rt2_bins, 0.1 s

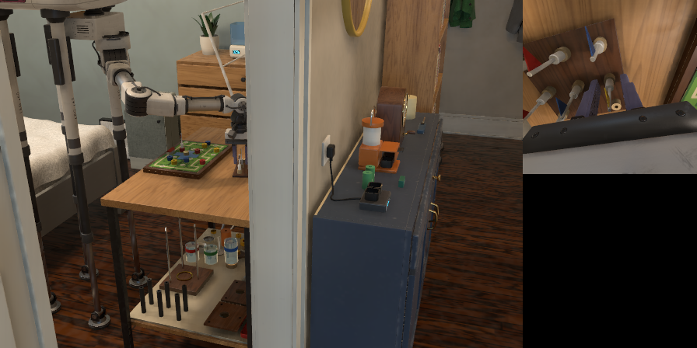R 783 -47 17, 0 0 -100, -97 -24 0, 33. Base. Camera 1566 -1974 820, -32 87 -38, 94 34 -1

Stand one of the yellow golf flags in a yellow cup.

0 128 128 128 128 128 128 188 128 128 128
